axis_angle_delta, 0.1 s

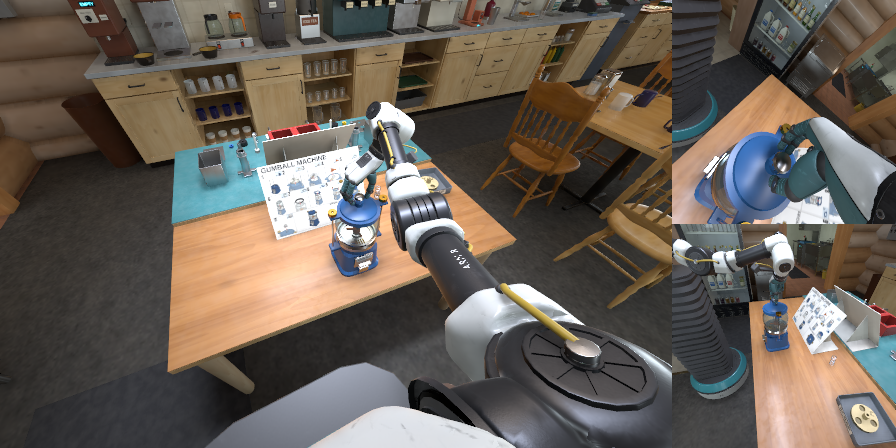R 559 -343 316, 0 0 -100, 2 100 0, 38, tips 15 20 125, 23 73 125, 6 73 125, -10 40 66, -21 39 60. Base. Head -25 48. Camera 65 -38 839, 61 -28 -75, -42 -91 0

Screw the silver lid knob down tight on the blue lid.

position: 0.0 -0.1 0.1; rotation: -0.28 0.19 0.94 0.6; gripper: 3.8; thumb: 0.0 0.0 0.0; index: 0.0 0.0 0.0; middle: 0.0 0.0 0.0; ring: 0.0 0.0 0.0; little: 0.1 0.0 -0.1
base: 0.0 0.0 0.0
head: 0.1 0.1
